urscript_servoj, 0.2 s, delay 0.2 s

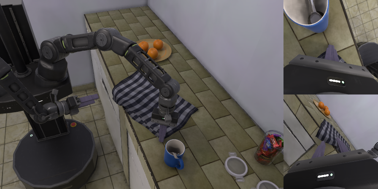R joints -45 61 -8 113 -74 -62 -44, 269 321 71, -30 92 -24, 41 35 84, 46. L joints 46 47 12 56 -13 62 -72, 563 565 16, 20 -13 -97, -58 -81 -1, 0. Torso joints 568. Camera 1091 252 879, -67 26 -70, 35 94 2
servoj([-0.7933, 1.0731, -0.1432, 1.9649, -1.2892, -1.0843, -0.7633]) # right
rq_move(148) # right
servoj([0.7955, 0.8194, 0.2143, 0.9764, -0.2249, 1.0741, -1.2507]) # left
rq_move(255) # left
set_torso([0.568])

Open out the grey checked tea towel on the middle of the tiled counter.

servoj([-0.7933, 1.0727, -0.1432, 1.9647, -1.2896, -1.0842, -0.7624]) # right
servoj([0.7760, 0.8446, 0.2107, 0.9417, -0.2287, 1.0860, -1.2382]) # left
